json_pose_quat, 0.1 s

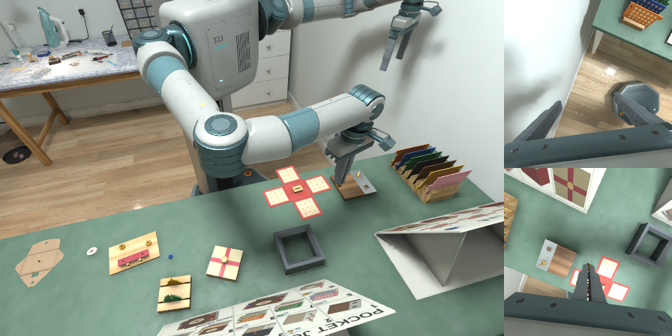R 605 -25 122, -1 -1 -100, -24 -97 1, 3. L 453 552 244, 0 0 -100, 0 -100 0, 128. Base. Camera 804 -549 707, -52 46 -72, 70 71 -4
{"right": {"position": [0.605, -0.025, 0.122], "rotation": [0.004, 0.992, -0.122, -0.003], "gripper": 0.003}, "left": {"position": [0.453, 0.552, 0.244], "rotation": [0.000, 1.000, 0.000, -0.001], "gripper": 0.128}, "base": [0.000, 0.000, 0.000]}

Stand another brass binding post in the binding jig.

{"right": {"position": [0.617, 0.041, 0.117], "rotation": [0.001, 0.992, -0.127, -0.001], "gripper": 0.000}, "left": {"rotation": [0.001, 1.000, 0.000, -0.001]}, "base": [0.000, 0.000, 0.001]}
